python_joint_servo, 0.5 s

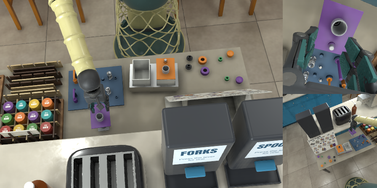R joints 133 18 25 73 -32 -68 13, 904 -241 969, 1 1 -100, 8 -100 -1, 52. Torso joints 480. Camera 1534 -13 2289, -46 -3 -89, 5 100 -5
arm.servo_j([2.320, 0.310, 0.430, 1.266, -0.550, -1.195, 0.234])
arm.gripper.move(0.052)
torso.move(0.480)

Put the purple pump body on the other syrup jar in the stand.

arm.servo_j([2.310, 0.314, 0.424, 1.243, -0.553, -1.199, 0.217])
